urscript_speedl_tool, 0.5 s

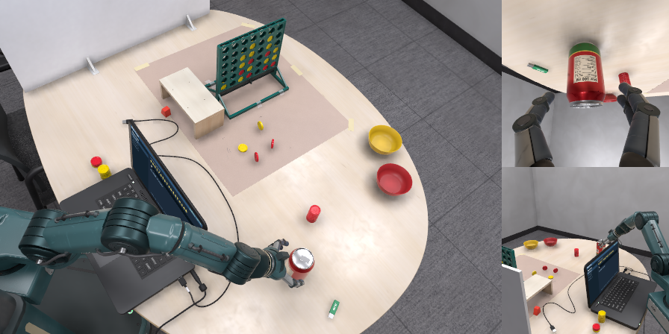R 190 971 331, 61 75 26, -39 0 92, 87, tips 0 -50 122, 10 51 124, -10 51 124. Camera 1079, 8 84 53, 100 -9 0

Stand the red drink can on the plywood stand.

speedl(in_tool([-0.001, 0.003, 0.075, 0.00, 0.00, 0.00]), a=5)
rq_move(71)
set_thumb([0.000, 0.006, 0.000])
set_index([0.000, -0.012, 0.000])
set_middle([0.000, -0.012, 0.000])
